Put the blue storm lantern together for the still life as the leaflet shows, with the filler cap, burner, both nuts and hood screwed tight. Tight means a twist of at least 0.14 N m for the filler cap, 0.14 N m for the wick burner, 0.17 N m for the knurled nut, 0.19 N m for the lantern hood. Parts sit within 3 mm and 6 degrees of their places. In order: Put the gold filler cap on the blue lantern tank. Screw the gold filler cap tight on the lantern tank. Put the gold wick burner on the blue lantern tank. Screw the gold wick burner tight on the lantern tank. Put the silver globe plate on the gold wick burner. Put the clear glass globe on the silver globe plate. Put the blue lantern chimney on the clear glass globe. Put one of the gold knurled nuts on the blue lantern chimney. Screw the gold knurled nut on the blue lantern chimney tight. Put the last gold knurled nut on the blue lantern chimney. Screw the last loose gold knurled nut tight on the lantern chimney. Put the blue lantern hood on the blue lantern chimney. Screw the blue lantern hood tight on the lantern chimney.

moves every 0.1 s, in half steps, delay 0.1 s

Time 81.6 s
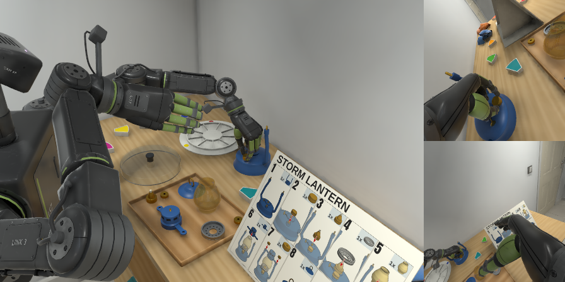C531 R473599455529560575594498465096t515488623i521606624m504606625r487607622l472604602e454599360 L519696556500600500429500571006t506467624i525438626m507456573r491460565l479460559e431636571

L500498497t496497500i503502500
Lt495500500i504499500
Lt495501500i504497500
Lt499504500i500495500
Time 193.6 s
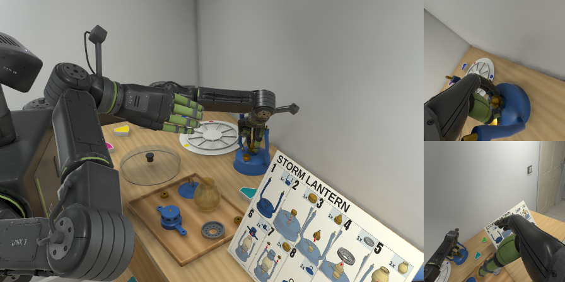C531 R473599455529560575594498465096t515488623i521606624m504606625r487607622l472604602e454599359 L526695565493599492518493402025t517474624i525436625m506434625r490457556l478458551e457637540

L496500499
hold
L497502498
hold
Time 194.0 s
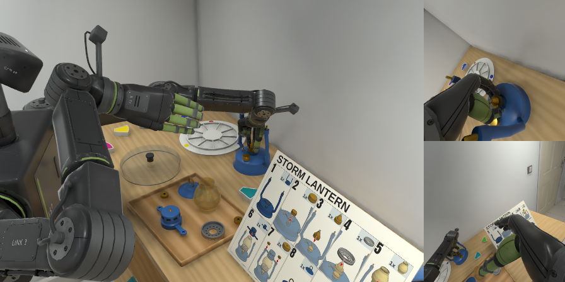C531 R473599455529560575594498465096t515488623i521606624m504606625r487607622l472604602e454599359 L526695566493599492518493402025t517474624i525436625m506434625r490457556l478458551e457637540

L496502499
L493500500
hold
L496500499t499481494m500510496
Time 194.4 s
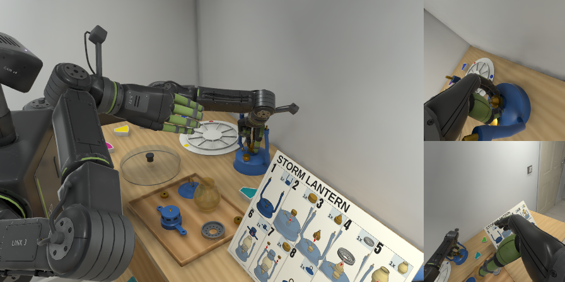C531 R473599455529560575594498465096t515488623i521606624m504606625r487607622l472604602e454599359 L526695566493599492518493402025t517474624i525436625m506434625r490457556l478458551e457637540

L497502500
hold
hold
hold
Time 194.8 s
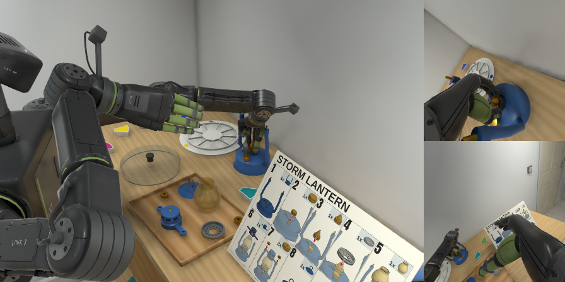C531 R473599455529560575594498465096t515488623i521606624m504606625r487607622l472604602e454599359 L526695566493599492518493402025t516475624i524436625m506434625r490457556l478458551e457637539

hold
L496500499500504500500
L496500499500510500500
L497500500500514500500
L497500500500518500500
